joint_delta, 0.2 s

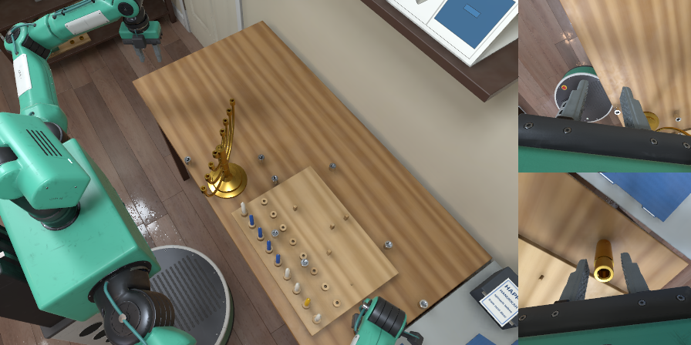R joints 102 83 -114 103 -91 78 -111, 485 -539 69, -1 0 -100, -75 -66 0, 43. L joints 91 80 -68 115 101 -111 90, 446 449 284, 0 0 -100, 80 -60 0, 44. Torso joints 630. Base. Camera 226 -487 1146, 26 40 -88, 81 -58 -3

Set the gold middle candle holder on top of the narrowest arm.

R493496487497496480502500 B500500500
